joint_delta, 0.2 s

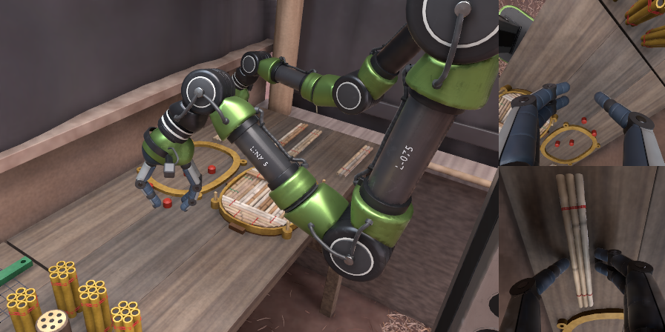R joints 18 25 67 10 -54 165, 665 -395 18, 0 0 -100, -99 10 0, 36, tips 0 -27 145, 12 26 146, -12 26 147. L joints -5 3 125 -22 -93 -152, 493 223 168, 0 0 -100, 87 50 0, 36, tips 0 27 145, 12 -26 147, -12 -26 146. Torso joints 645. Base. Camera 91 787 675, 34 -78 -53, -90 -43 5

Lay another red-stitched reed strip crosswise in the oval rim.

R500503493501503499500t500500500i500499500m500500500 L500500500500500500501t500499500i500500500m500499500 B500500500
